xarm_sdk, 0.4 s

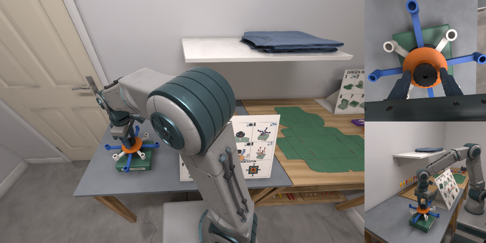R 380 361 150, 0 0 -100, -100 9 0, 52. Base. Camera 6 146 616, 72 -4 -69, -5 -100 0
arm.set_servo_cartesian([379.7, 361.1, 149.5, -179.8, 0.2, -95.4])
arm.set_gripper_position(405)
base.move(0.0, 0.0, 0.0)

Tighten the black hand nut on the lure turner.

arm.set_servo_cartesian([379.9, 360.4, 149.0, -179.6, 0.1, -47.1])
